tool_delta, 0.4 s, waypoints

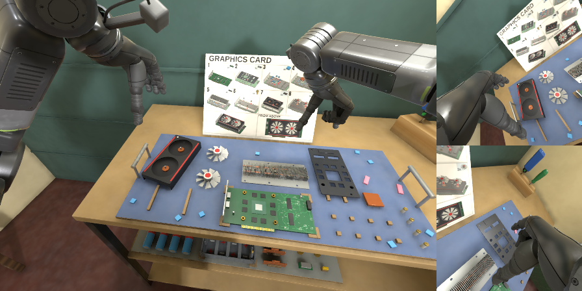R 269 339 442, -9 99 -11, 97 12 21, 72, tips 15 -12 123, 15 105 124, 6 44 74, -10 40 66, -21 39 59. L -144 212 365, 0 100 0, -14 0 -99, 96, tips 15 12 123, 21 -106 124, 4 -106 125, -13 -107 122, -28 -104 102. Base. Camera 515, -1 68 74, 100 2 0

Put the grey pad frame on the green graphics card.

R485547490488515541501t500500500i500500501m500500501r500500500l500500500 L500500500500500500500 B500500500
